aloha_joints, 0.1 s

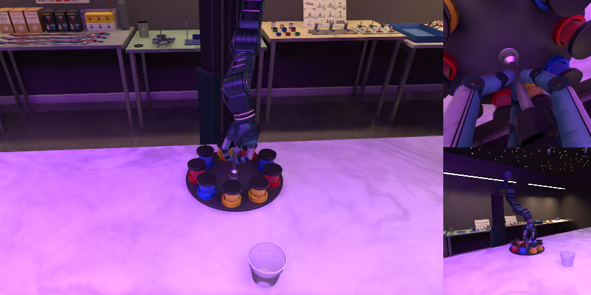R joints 53 55 31 19 -73 123, 418 -443 84, -29 0 -96, -96 -2 29, 9, tips 0 -13 152, 11 6 153, -11 6 152. Torso joints 814. Base. Camera 1013 -1057 671, -62 57 -54, 68 73 0
[0.921, 0.954, 0.549, 0.340, -1.278, 2.146, 0.06, 0.000, -0.013, 0.152, 0.011, 0.006, 0.153, -0.011, 0.006, 0.152, 0.814, 0.000, 0.000, 0.000]

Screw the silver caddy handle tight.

[0.919, 0.943, 0.574, 0.171, -1.155, 2.692, 0.00, 0.000, 0.002, 0.145, -0.008, -0.005, 0.140, 0.007, -0.004, 0.140, 0.814, 0.000, 0.000, 0.000]
